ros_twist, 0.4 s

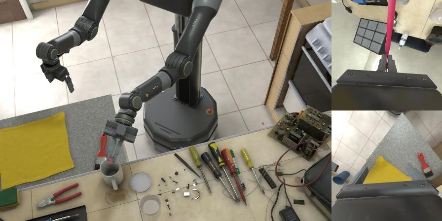R 642 -235 98, 0 0 -100, 0 100 0, 110. L 883 241 241, 93 20 -30, -29 91 -30, 6. Camera 1288 754 1387, -47 -32 -82, -50 86 -5

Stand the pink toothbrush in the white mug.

right_twist: {linear: {x: 0.000, y: 0.000, z: 0.000}, angular: {x: 0.00, y: 0.00, z: 0.00}}
right_gripper: {position: 0.110}
left_twist: {linear: {x: -0.004, y: -0.003, z: -0.029}, angular: {x: 0.00, y: 0.00, z: 0.00}}
left_gripper: {position: 0.000}
